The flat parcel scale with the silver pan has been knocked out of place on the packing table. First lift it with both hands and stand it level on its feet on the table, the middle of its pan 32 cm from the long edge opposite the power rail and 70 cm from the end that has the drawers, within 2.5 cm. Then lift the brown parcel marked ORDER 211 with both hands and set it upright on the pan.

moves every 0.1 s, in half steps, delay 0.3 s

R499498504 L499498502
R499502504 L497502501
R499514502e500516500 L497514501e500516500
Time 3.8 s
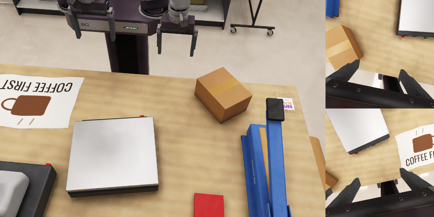C552 R448657444500600500400500509110e420593501 L518678449500600500400500509110e503586506

R497530501e500534500 L497530503e499532502
R497544501e500544500 L499542504e499544502
R497552501e499544502 L499550502e501544498
R499550504e499542502 L499550502e501544496
R499544504e499542502 L499544502e500542500
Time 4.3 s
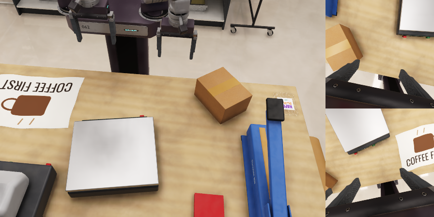C552 R448663444500600500400500509110e420598501 L518684449500600500400500509110e503591506

R499540502e500542500 L497540503e500542500
R499538502e500542500 L497538503e499542502
R497540503e500542500 L499540502e500542500
R497540503e499542502 L499540502e500542500
R499538502e500542500 L499538502e499542502
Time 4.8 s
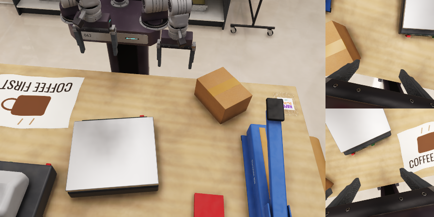C552 R448676444500600500400500509110e420610501 L518697449500600500400500509110e503603506

R499530502e500542500 L497530501e498540506
R499516502e500530500 L497516501e498528506
hold
R497500503
hold
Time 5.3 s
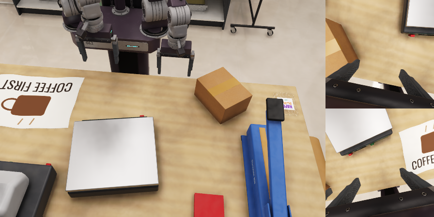C552 R448685444500600500400500509110e420620501 L518706449500600500400500509110e503613506

hold
R498500499500500500460 L499500502500500500460
R496504494498498499460 L499502496500500500460
R491510484495496496460 L496504486497500501460
R480518465492494493460 L496510471496498505460
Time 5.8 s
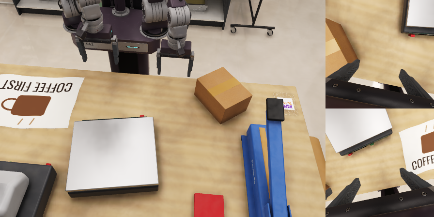C552 R447685444500600500400500509108e420620501 L518706449500600500400500509101e503613506

R469526449489492490460 L494514457495498507460
R460536433486490485460 L493518442493496508460
R455540423483488483463 L493518432490496509466
R450542419481488483500 L494518428490496509500
R451542417479488482500 L494518428490496511500
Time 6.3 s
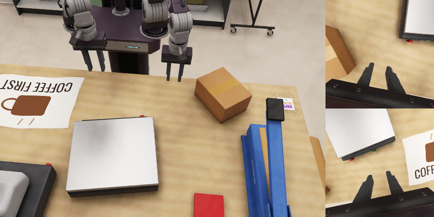C552 R442691433508599493400508502028e416621498 L518709440495600497400495507025e505616498

R452546419477488481500 L494520428490496511500
R452546421476488483500 L494522428490496511500
R452548421476490485500 L495526426490496511500
R454552422474490484500 L493528425490496511500
R453554424474490484500 L493528425490496511500
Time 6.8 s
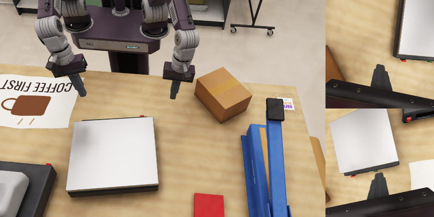C552 R430703411526594479404524488000e408627488 L517715420486598490401486504000e509624485

R450554425472490484500 L492528427487496512500
R449554429472490484500 L494526428487496512500
R446552430469492485500 L495520426487494512500
R446546432469494487500 L496516428485494512500
R446542436469496487500 L496514433483494511500
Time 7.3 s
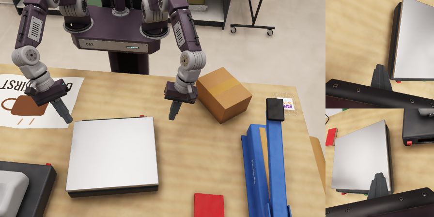C552 R418718390542583463410534472000e397640476 L515722400476595481403476502000e514638472

R461540450474498489500 L494518445484494509500
R475538462479498493500 L491522459487496506500
R492528476487500495500 L492520476492498504500
R502518488 L493516489
L496508499
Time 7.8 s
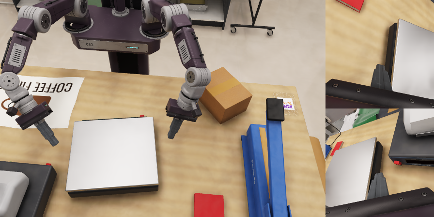C552 R407729375552568448415535461000e387660468 L514728384469590469405468501000e517651465

hold
R501498503
L499498502
hold
hold
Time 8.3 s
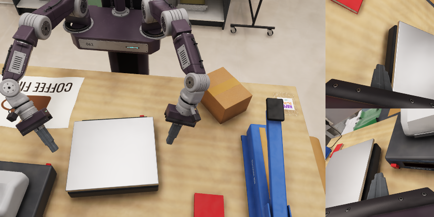C552 R408732373553566446415535460000e386663467 L513730383469589468405467501000e516653464

hold
hold
R500496506 L500496506
hold
hold
R499498504
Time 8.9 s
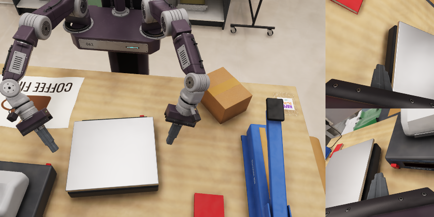C552 R408732373553566446415535460000e386662467 L513730383469589468405468501000e516652464

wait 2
R504504501 L496498501
R509512499 L492500497
R518524496 L487512493
R527534495 L482524491
R532534494 L477536492
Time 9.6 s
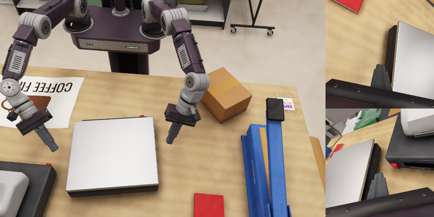C552 R408733373553566446415535460000e387663467 L513730383469589468405468501000e516653464

R533528497498502499500 L477540494498502499500
R530520500 L473536499
R525510501500502500500 L472526501
R520504503 L474516501
R516502503 L477508500
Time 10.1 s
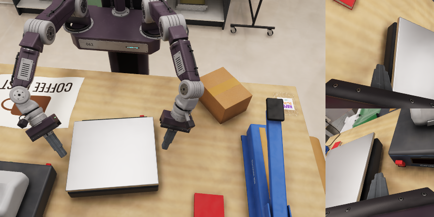C552 R416741372553565446415535461000e391668465 L508739380469590468405468502000e514658461

R509500503 L483502500
R509498503 L489500502
L487500502
hold
hold
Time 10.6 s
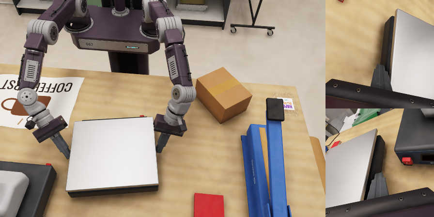C552 R419742372551566445414535462000e393667465 L503742380470590468405469502000e511658460

R514498503 L485500501
R518498502 L482500502
R520498503 L478498501
R522494504 L476496502501502504500
R522488504 L474490501
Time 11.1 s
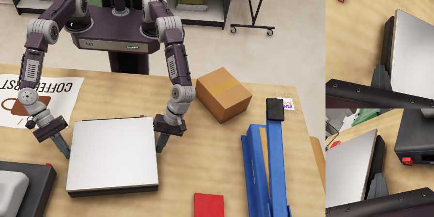C552 R419742372551566445414534462000e393667465 L503742380471590468405469502000e511658460

R524480504 L474482501
R524468504 L474470501
R525456507 L476458502
R526452509 L476452506
R526460511 L478460509
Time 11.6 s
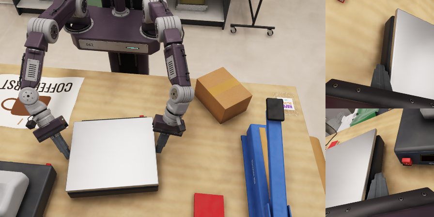C552 R419741371549568445413533463000e394664466 L503741379472591469404471501000e510657461

R526472511 L476470506
R525478507
hold
hold
hold
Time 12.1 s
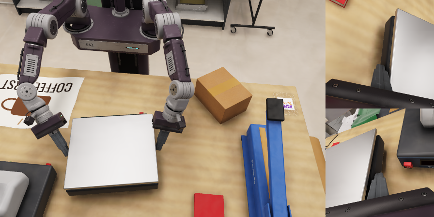C552 R419737371548568445413532463000e394661467 L503737379472591469404471501000e510654461

R526482509 L476480506
R526480509 L476478506
R527476508 L477476505
R526470509 L477470505
R529462513 L480462508
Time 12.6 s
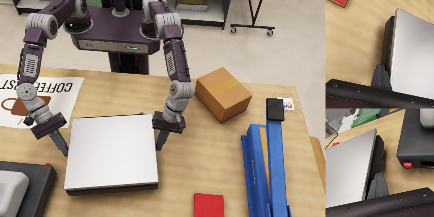C552 R419737371548568445413532464000e394660467 L503736379472591469404471501000e510654462

R533458520 L485458514
R539456527496496492500 L491458520497504509500
R545462535 L495462526497506509500
R550466539497498490500 L501466528
R553472542499498491500 L504472531497506508500
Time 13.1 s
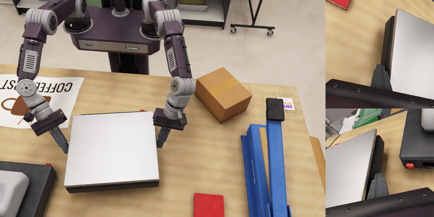C552 R420732373548568444412532464000e395654469 L505732381472591469404471501000e511650464

R554478545499498491500 L504478531497508508500
R553482549499498491500 L504480531499508508500
R553482549499498491500 L504482531499508508500
R553482547499498491500 L504484531497508509500
R552482546499498491500 L502484530497508509500
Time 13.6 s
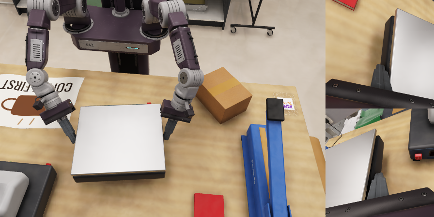C552 R427729383545568442411532467000e399643474 L511729388471591470404471505000e514644468

R550482543497498490500 L501484528499508508500
R549482541497498490500 L501484528499508508500
R549482541497498490500 L499484527497508508500
R548482538497498490500 L499484527497508508500
R548482538 L499484527499508510500
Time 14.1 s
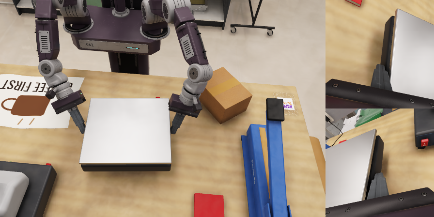C552 R433729394542568440409532472000e404636479 L518729395470591471405471509000e518642471

R546484538497496490500 L499486527499508510500
R547486536497498490500 L497488527
R547486534496498492500 L499490527499506508500
R547488534494498492500 L498492529499508508500
R547492534 L498496529
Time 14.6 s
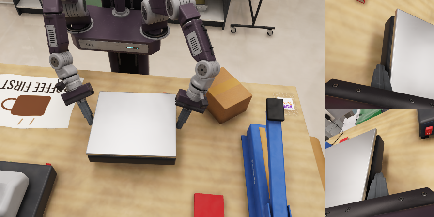C552 R439730403540568439409532476000e408631483 L524729400468591472405471513000e521640473

R546496531494496492500 L496500528499506510500
R545500529 L494506528
R542504526494496492500 L494510528
R539510520 L491516526501504509500
R536514517 L488520523
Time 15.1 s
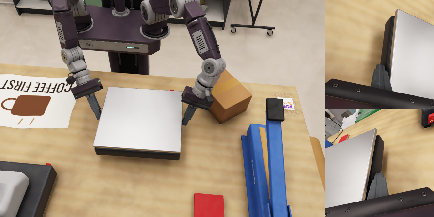C552 R445733412538568438408532479000e413630485 L530732406468591473406471516000e525640475

R532514511 L483522519501504509500
R528510506 L480518514
R525506501494494492500 L477512511
R523500500 L475506510
R522496497 L473500510
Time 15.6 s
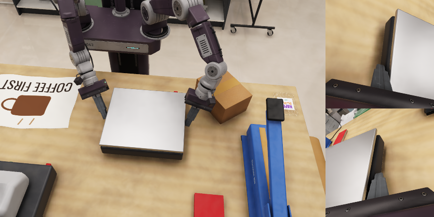C552 R449741417538568437408532480000e417635482 L533740409468591473406472517000e527642475

R522498497 L473500510
hold
hold
R504498499 L491500507
R490496503 L506498506
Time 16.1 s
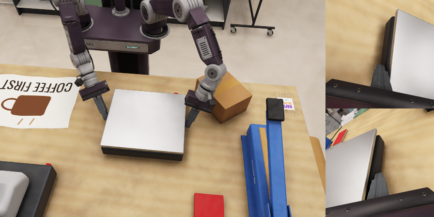C552 R449742417539567437408534479000e417636480 L533742409468591473406472517000e528644474

R482490502 L514492507
R480478503 L518480504501500504500
R484454503499496497500 L524462509501498504500
R490434503500492500500 L534446517501494504500
R508424507502486501500 L543430528502490505500
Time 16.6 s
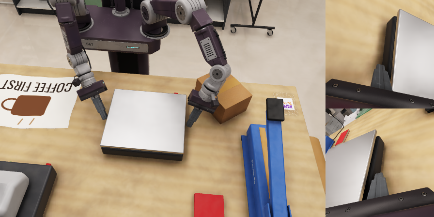C552 R446740417541566437409535477000e414635481 L536740410464590474407468518000e531646474

R529424513504482501500 L550422537504488508500
R557440514506478502500 L557426544503488510500
R581460512508476503500 L558436546504486508500
R597476509508478503500 L558448546504486506500
R603486509508478503500 L559458544504486506500
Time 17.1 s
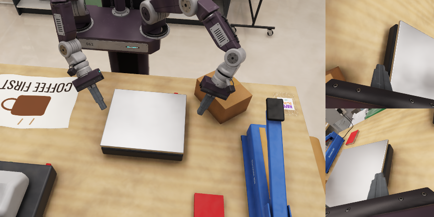C552 R452723419549567445413535466000e412624492 L548724418461588472408462509000e536641482

R606494512506480502500 L560466545502486505500
R605496514503480499500 L560474545501486503500
R607498517501482498500 L562480547502486501500
R606498519501482498500 L561484549502486501500
R607498521501482498500 L562488552502484501500
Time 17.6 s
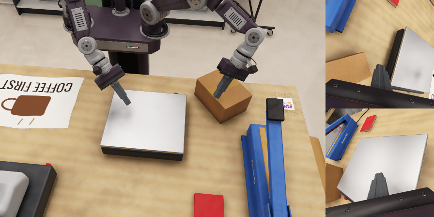C552 R479720422556572458420535452000e422627492 L564713429461587469409458496000e542639490

R606498523501482498500 L564492553502484501500
R606498525499484496500 L565496557503484499500
R605496527498484495500 L564500559503482499500
R604494529496486494500 L564504563501482496500
R604494531496486494500 L563508567501482496500
